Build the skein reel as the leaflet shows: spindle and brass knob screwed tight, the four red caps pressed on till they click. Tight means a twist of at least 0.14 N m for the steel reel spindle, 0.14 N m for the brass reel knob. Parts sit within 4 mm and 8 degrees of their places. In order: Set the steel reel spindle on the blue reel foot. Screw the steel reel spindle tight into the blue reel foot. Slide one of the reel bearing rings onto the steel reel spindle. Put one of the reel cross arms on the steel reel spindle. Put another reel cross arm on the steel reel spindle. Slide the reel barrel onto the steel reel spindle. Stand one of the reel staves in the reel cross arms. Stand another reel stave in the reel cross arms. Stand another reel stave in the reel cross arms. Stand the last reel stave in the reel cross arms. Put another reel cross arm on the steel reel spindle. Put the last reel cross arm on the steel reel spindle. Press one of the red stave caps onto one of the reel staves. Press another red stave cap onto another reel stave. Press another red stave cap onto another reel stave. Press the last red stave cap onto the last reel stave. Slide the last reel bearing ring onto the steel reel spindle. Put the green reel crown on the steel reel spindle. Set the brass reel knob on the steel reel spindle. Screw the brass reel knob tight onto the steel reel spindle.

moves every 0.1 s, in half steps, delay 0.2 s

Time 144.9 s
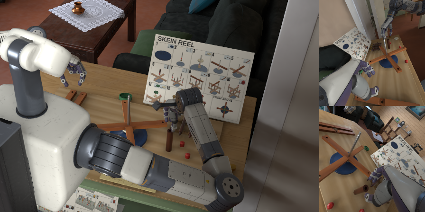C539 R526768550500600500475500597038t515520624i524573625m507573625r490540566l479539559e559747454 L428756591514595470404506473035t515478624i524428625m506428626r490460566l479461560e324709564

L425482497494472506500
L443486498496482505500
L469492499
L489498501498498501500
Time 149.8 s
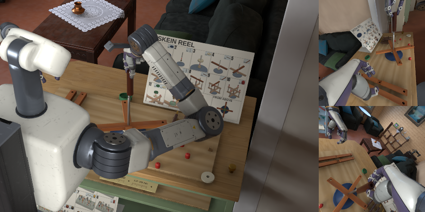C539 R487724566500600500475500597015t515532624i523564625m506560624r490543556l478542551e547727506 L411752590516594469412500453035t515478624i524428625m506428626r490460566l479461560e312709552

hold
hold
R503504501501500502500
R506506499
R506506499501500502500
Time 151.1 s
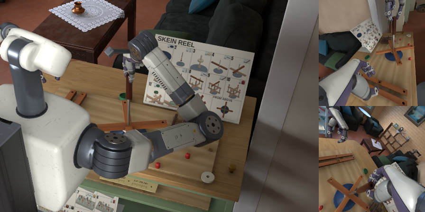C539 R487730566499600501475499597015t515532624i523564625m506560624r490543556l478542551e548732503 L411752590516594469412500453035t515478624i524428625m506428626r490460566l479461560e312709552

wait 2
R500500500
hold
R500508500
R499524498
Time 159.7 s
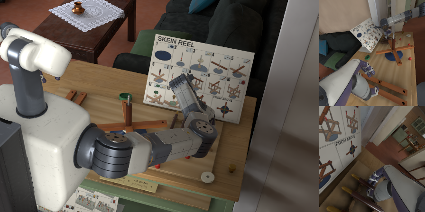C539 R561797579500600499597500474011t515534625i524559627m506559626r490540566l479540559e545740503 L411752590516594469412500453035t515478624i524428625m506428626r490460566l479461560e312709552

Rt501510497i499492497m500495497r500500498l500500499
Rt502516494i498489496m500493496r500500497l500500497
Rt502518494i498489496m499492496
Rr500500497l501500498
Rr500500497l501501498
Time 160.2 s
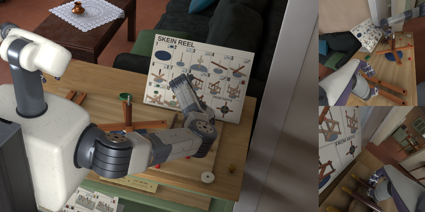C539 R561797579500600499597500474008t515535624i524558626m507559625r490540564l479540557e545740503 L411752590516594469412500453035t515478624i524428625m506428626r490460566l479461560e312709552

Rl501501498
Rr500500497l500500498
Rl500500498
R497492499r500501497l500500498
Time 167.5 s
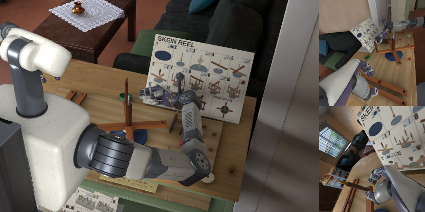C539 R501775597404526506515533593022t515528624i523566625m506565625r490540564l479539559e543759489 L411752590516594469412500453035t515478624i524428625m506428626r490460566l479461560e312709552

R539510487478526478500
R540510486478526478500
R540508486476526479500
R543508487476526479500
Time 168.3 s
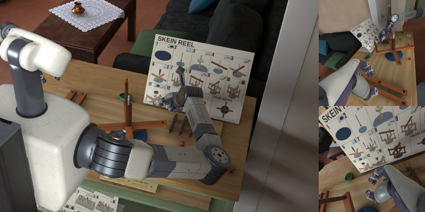C539 R518780593422557525557548566022t515528624i523566625m506565625r490540566l479539560e555746481 L411752590516594469412500453035t515478624i524428625m506428626r490460566l479461560e312709552

R540506486476526479500
R540506486477526481500
R540506486477526481500
R539508487475526480500e500476521
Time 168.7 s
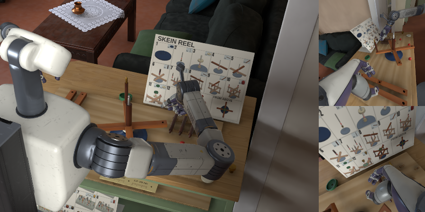C539 R527781590436572528574548547022t515528624i523566625m506565625r490540566l479539560e556741483 L411752590516594469412500453035t515478624i524428625m506428626r490460566l479461560e312709552

R538508490475526480500
R538508490476526479500
R538508490476526479500
R537508488476526479500
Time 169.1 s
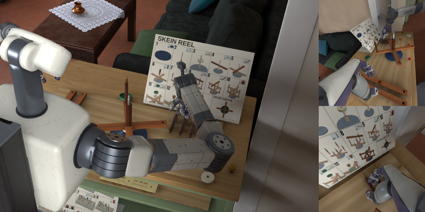C539 R535783587452584526587543524022t515528624i523566625m506565625r490540566l479539560e555737488 L411752590516594469412500453035t515478624i524428625m506428626r490460566l479461560e312709552

R536504491476526479500
R534504490475528480500
R532504491476528482500
R531506489476526482500
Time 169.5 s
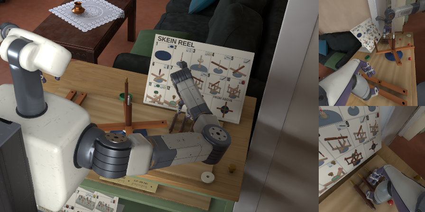C539 R543785585468593519595532501022t515528624i523566625m506565625r490540566l479539560e553735494 L411752590516594469412500453035t515478624i524428625m506428626r490460566l479461560e312709552

R529504490477524481500
R526504492477522481500
R520504495482518485500
R515504498488512491500
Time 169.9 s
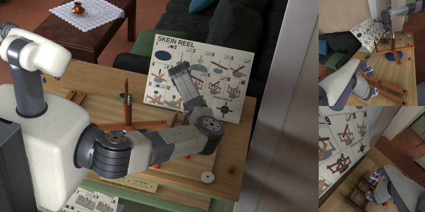C539 R549786583483598508596519481022t515528624i523566625m506565625r490540566l479539560e548733502 L411752590516594469412500453035t515478624i524428625m506428626r490460566l479461560e312709552

R508502498495506496500
hold
hold
hold
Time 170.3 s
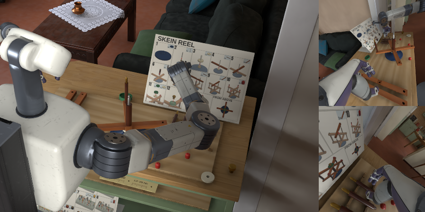C539 R552786582487599503596513474022t515528624i523566625m506565625r490540566l479539560e546733505 L411752590516594469412500453035t515478624i524428625m506428626r490460566l479461560e312709552

R500516500
R500530500
R502540499e497510502
R503538501
R502532499
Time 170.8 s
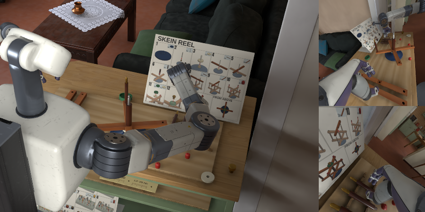C539 R552790582487599503596513474022t515528624i523566625m506565625r490540566l479539560e546735505 L411752590516594469412500453035t515478624i524428625m506428626r490460566l479461560e312709552

R499528498
R499516498
hold
R500500500
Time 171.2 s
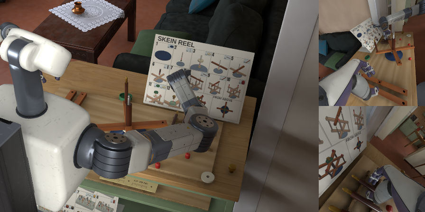C539 R552796582487599503596513474022t515528624i523566625m506565625r490540566l479539560e545737505 L411752590516594469412500453035t515478624i524428625m506428626r490460566l479461560e312709552

Rt500504500i500496500m500496500
hold
Rt500504500i500495500m500496500
Rt500503500i500495500m500496500
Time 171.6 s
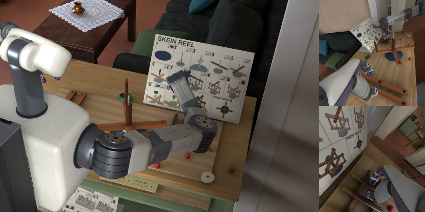C539 R552796582487599503596513474017t515531624i523563625m506563625r490540566l479539560e545737505 L411752590516594469412500453035t515478624i524428625m506428626r490460566l479461560e312709552

Rt500503500i500495500m500496500
Rt500503500i500499500m500496500
Rt501500500i500499500m501500500
Rt501506498i499496498m500497498r500500499l500500499
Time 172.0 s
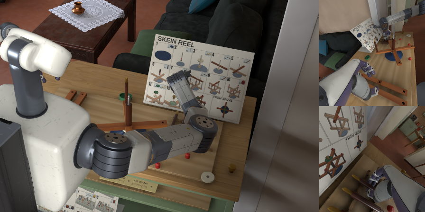C539 R552796582487599503596513474011t515533624i524560626m506559626r490540566l479539560e545737505 L411752590516594469412500453035t515478624i524428625m506428626r490460566l479461560e312709552

Rt501513496i499492497m500494497r500500497l500500497
Rt501516495i499491497m499492497l501500497
Rr500500497
R500500500i498491497m499492497r500500497l501501498
R500492500l501500498
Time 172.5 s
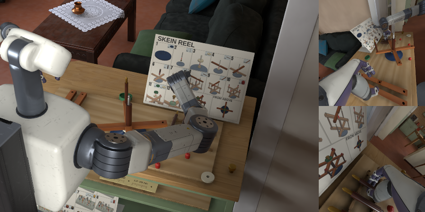C539 R552797582487599503596513474009t515535624i524559625m506559625r490540563l479539557e545737505 L411752590516594469412500453035t515478624i524428625m506428626r490460566l479461560e312709552

R499478498r500500497l500500498
R499468498503496501500l500500498
R497468495505488502500r500501497l500500498
R495468491511480503500
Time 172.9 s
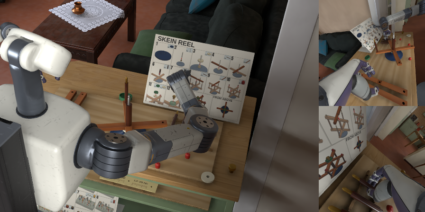C539 R552794582487599504596513475008t515535624i523558625m506558625r491540560l479540555e546735504 L411752590516594469412500453035t515478624i524428625m506428626r490460566l479461560e312709552

R493466488518472504500r499501498l500501498
R489464481522468506500
R483464478522468506500
R478464473521468509500r500501499l500501499
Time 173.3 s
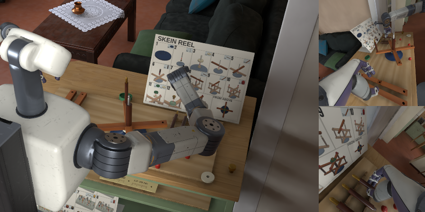C539 R550787580485598510598516491008t515535624i523558625m506558625r490541557l479540552e553734494 L411752590516594469412500453035t515478624i524428625m506428626r490460566l479461560e312709552

R473464472522468510500e535488427
R469462465523468512500e533484421
R461462460523468512500
R457464457522468515500
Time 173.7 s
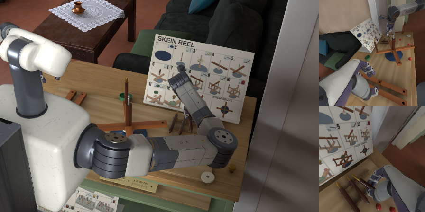C539 R545780575476595521596522515008t515535624i523558625m506558625r490542556l478541551e560732480 L411752590516594469412500453035t515478624i524428625m506428626r490460566l479461560e312709552

R453468458523470517500
R449468460523472517500
R444470458524474518500
R441472457523474519500
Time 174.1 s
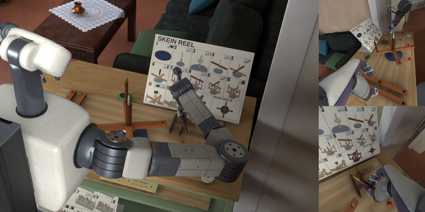C539 R536773567462588529588526539008t515535624i523558625m506558625r490542556l478541551e564730464 L411752590516594469412500453035t515478624i524428625m506428626r490460566l479461560e312709552

R437474458524474521500
R429476460526476522500
R422478459527478524500
R415480461527480524500
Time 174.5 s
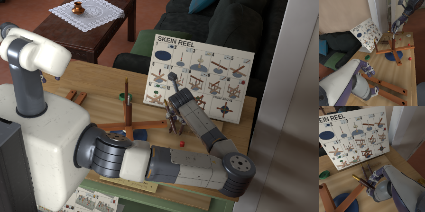C539 R523767559446577534576529558008t515535624i523558625m506558625r490542556l478541551e565728451 L411752590516594469412500453035t515478624i524428625m506428626r490460566l479461560e312709552

R414484462527482524500
R410490466528484525500
R405492474530486524500e496512484
R401496483530488524500
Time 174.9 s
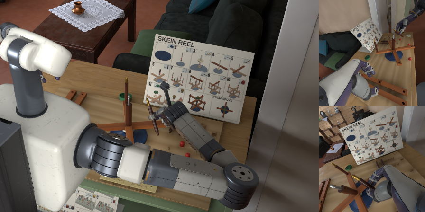C539 R506762552430560539564527572008t515535624i523558625m506558625r490542556l478541551e565727442 L411752590516594469412500453035t515478624i524428625m506428626r490460566l479461560e312709552

R399500493530490524500
R400504502533492525500
R398504510534496524500
R401506520533498522500
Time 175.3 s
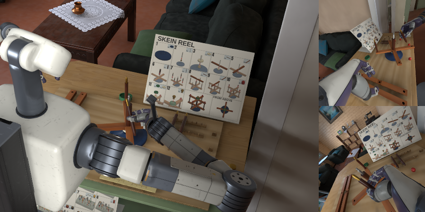C539 R486761549419539543553521582008t515535624i523558625m506558625r490542556l478541551e562738444 L411752590516594469412500453035t515478624i524428625m506428626r490460566l479461560e312709552

R403510532533500522500
R414514540532502521500
R424518541530504517500e385630508
R444518534525506511500e399596504
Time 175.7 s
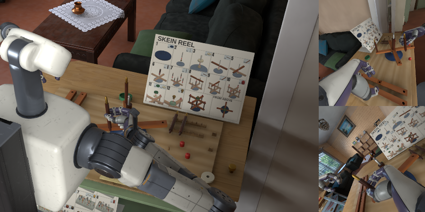C539 R466761554413515548549509587008t515535624i523558625m506558625r490542556l478541551e546767449 L411752590516594469412500453035t515478624i524428625m506428626r490460566l479461560e312709552

R461516529516504507500e426562508
R479512519
R491506512503500501500t500515494i499492497r500501500
hold
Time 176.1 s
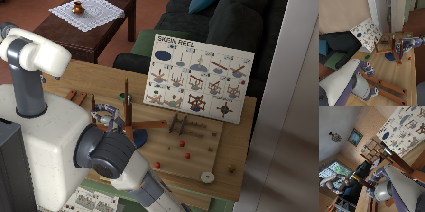C539 R455764561414501551551500586008t515535624i523558625m506558625r490542556l478541551e531781450 L411752590516594469412500453035t515478624i524428625m506428626r490460566l479461560e312709552

hold
hold
R501506497498500501500
R501512495
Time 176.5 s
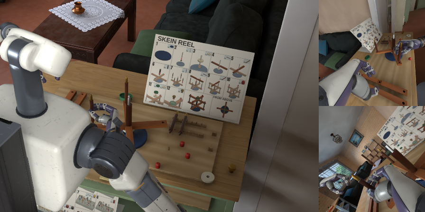C539 R455765562414500551551500586008t514535623i523558625m506558625r490543556l478541551e530782451 L411752590516594469412500453035t515478624i524428625m506428626r490460566l479461560e312709552

R501518495
R502518496
R501518497
R499516498
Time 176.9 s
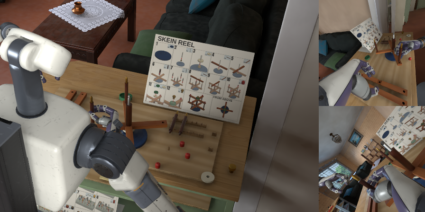C539 R455767561414500551551501586008t514535623i523558625m506558625r490543556l478541551e529782448 L411752590516594469412500453035t515478624i524428625m506428626r490460566l479461560e312709552

R499516498
R500516500
R500512500
hold
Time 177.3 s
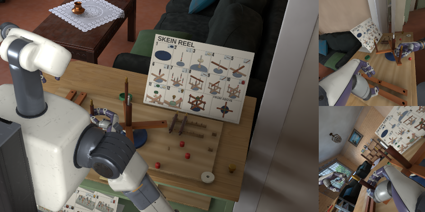C539 R455771560414501551551501586008t514535623i523558625m506558625r490543556l478541551e527784446 L411752590516594469412500453035t515478624i524428625m506428626r490460566l479461560e312709552

hold
Rt502515495m500492496
hold
Rt502512496i499494498m500493496
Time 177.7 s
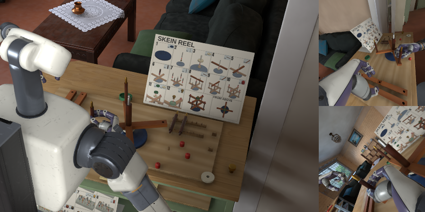C539 R455772560414500551551500586008t514535623i523558625m506558625r490543556l478541551e526784446 L411752590516594469412500453035t515478624i524428625m506428626r490460566l479461560e312709552

Rt500505499i500498499m500498499
R502498499t499499500i500501500m500501500
R514494492t499497500i500503500m500503501
R529492481498500501500t500496500i500505500m499505500
